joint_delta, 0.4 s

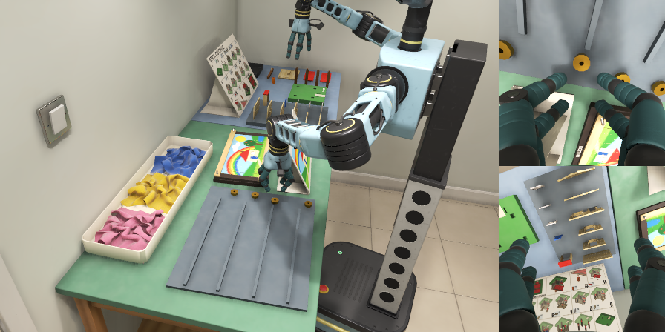R joints 91 48 -66 91 -89 115 133, 495 -252 321, 0 0 -100, 0 100 0, 112, tips 19 -66 131, 19 66 131, -19 66 131, -19 -66 131. L joints 79 94 -103 135 -106 68 74, 316 318 69, 4 -7 -100, 86 51 0, 32, tips 19 24 131, 19 -24 131, -19 -24 131, -19 25 131. Torso joints 709. Base. Camera -69 1231 798, 39 -74 -56, -88 -48 2

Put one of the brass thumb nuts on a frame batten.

L467478475470463453506500t500500500i500500500m500499500r500500500 B500500500
